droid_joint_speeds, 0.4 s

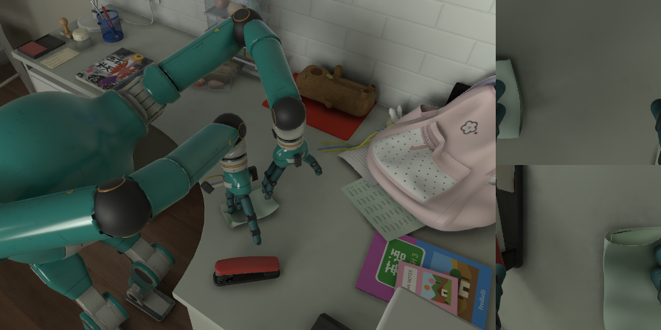R joints 148 4 -90 74 96 -91 -48, 427 190 44, 31 -20 -93, -78 50 -37, 126, tips 0 -76 146, 12 74 147, -12 74 146. L joints -16 119 51 115 -78 80 100, 454 362 44, 7 10 -99, 54 83 12, 126, tips 0 75 145, 12 -73 147, -12 -75 146. Torso joints 269. Camera 754 -259 829, -40 56 -73, 82 57 -1

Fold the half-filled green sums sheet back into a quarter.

[0.00, 0.00, 0.00, 0.00, 0.00, 0.00, 0.00, 0.00, 0.000, 0.000, 0.000, 0.000, -0.003, 0.000, 0.000, 0.000, 0.000, 0.12, -0.29, 0.04, 0.18, -0.09, 0.14, -0.01, 0.00, 0.000, 0.000, 0.000, 0.000, -0.002, -0.003, 0.000, 0.003, 0.000, 0.000]
